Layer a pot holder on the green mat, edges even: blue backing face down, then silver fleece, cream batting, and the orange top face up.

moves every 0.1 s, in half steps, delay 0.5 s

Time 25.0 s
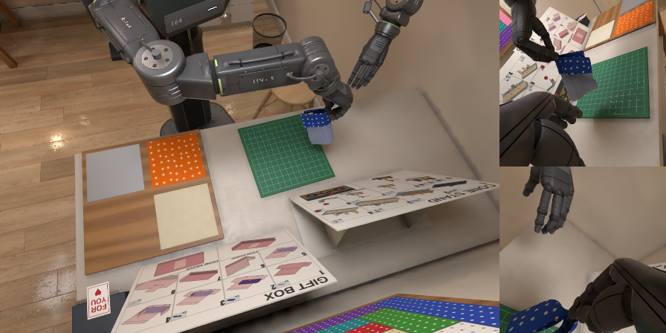C566 R561637355500600500600500505000t512540602i517535603m503540605r490538602l477540592e464600343 L591646397499600500549500587081t513510603i518411604m503410605r489410602l476412586e578598485

R466468483500536500500
R466468483500538500500
R466468483500538500500
R466468483500538500500e485468497
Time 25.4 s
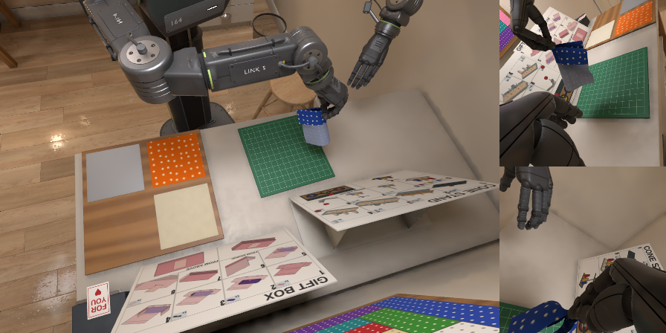C566 R557633353500600500599500487000t512540602i517535603m503540605r490538602l477540592e460596341 L591646397499600500549500587081t513510603i518411604m503410605r489410602l476412586e578597485

R463468483500538500500e483456501
R463468483500536500500e483446504
R463468483500536500500e483440508
R463468483501536502500e485436510
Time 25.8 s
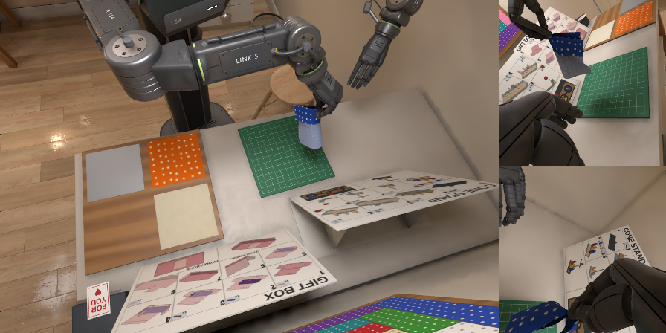C566 R552629350500600500595500468000t512540602i517535603m503540605r490538602l477540592e456591339 L591646397499600500549500587081t513510603i518411604m503410605r489410602l476412586e578597485

R463470483501536502500e486436514
R465470482500536500500e488438517
R466470483500536500500e488440520
R466470483500534500500e489440522
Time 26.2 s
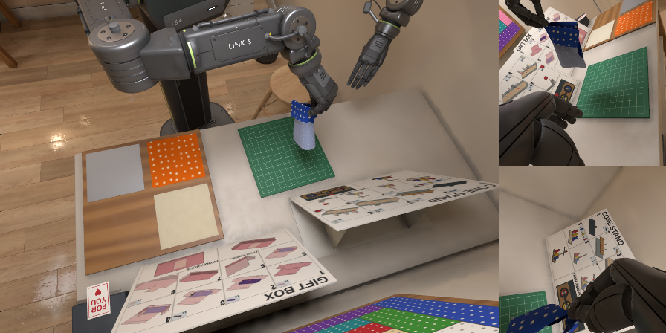C566 R547624347501600500586499450000t512540602i517535603m503540605r490538602l477540592e453585338 L591646397499600500549500587081t513510603i518411604m503410605r489410602l476412586e578598485

R466470483500534500500e490440526
R469472484498532501500e491444527
R470474485498530501500e495446529
R472476487498528501500e497450531
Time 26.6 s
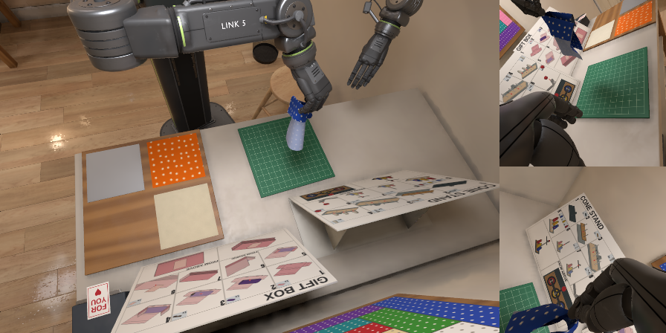C566 R542619344500600500575500434000t512541602i517535603m503540605r490538602l477540592e450575340 L591646397499600500549500587081t513510603i518411604m503410605r489410602l476412586e578597485

R473478486500528500500e497452531
R474480487500526500500
R477480490500524500500e500466526
R478482492500520500500t508535472
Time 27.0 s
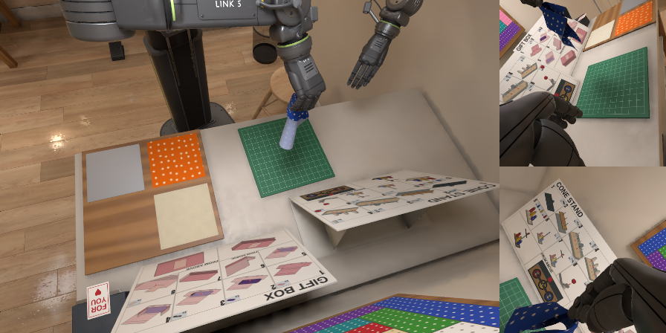C566 R537615342500600500562500421000t512541602i518535603m503540605r490538602l477540592e447566343 L591646397499600500549500587081t513510603i518411604m503410605r489410602l476412586e578597485

R482484494500518500500t508534473
R486490496i497483488
R490494497500508500500
hold
